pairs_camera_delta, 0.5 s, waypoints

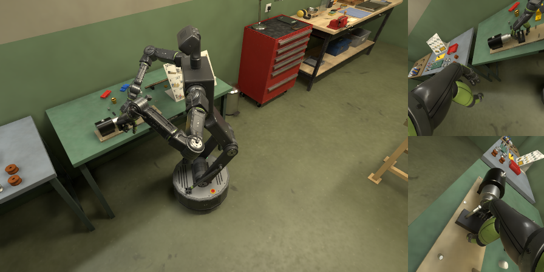R -532 -123 1675, 5 73 68, -77 46 -45, 50, tips 15 14 124, 21 79 125, 4 79 125, -12 79 122, -28 80 109. L -375 -29 1187, 0 71 70, 93 26 -26, 26, tips 15 -26 124, 23 -68 126, 6 -68 125, -10 -40 66, -21 -39 60. Base. Camera 1980, 0 -71 -71

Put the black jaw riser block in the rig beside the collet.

R: position x=-4 y=-49 z=-45 rotation rx=+0.0 ry=+0.2 rz=+0.3 grip=+3 thumb thumb_x=+0 thumb_y=-2 thumb_z=+0 index index_x=+0 index_y=+2 index_z=+0 middle middle_x=+0 middle_y=+6 middle_z=-1 ring ring_x=+0 ring_y=+3 ring_z=+0 little little_x=+1 little_y=+2 little_z=+0 | L: position x=-1 y=+0 z=+0 rotation rx=-0.1 ry=+0.0 rz=+0.0 grip=+1 thumb thumb_x=+0 thumb_y=+0 thumb_z=+0 middle middle_x=+0 middle_y=+0 middle_z=+0 ring ring_x=+0 ring_y=+0 ring_z=+1 little little_x=+0 little_y=+0 little_z=+0 | base forward=+0 left=+0 turn_left=+0.0
